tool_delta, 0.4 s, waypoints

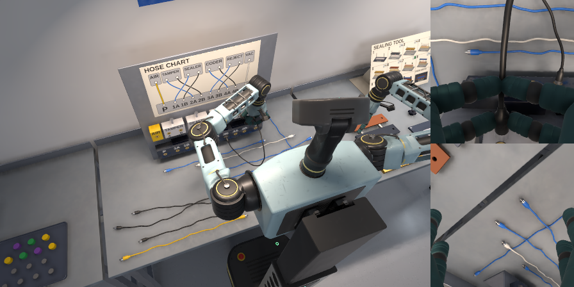R 593 891 791, -14 99 5, -37 0 -93, 112, tips 19 -66 131, 19 66 131, -19 66 131, -19 -66 131. L 147 916 804, 0 100 2, -94 0 -33, 0, tips 19 6 108, 19 -7 108, -19 -12 108, -19 12 107. Base. Camera 1115, -3 80 60, 100 4 0

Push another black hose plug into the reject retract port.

R500500500500500500500t500500500i500500500m500500500r500500500 L495500501t500492494i500512491m500511492r500489492 B500500499
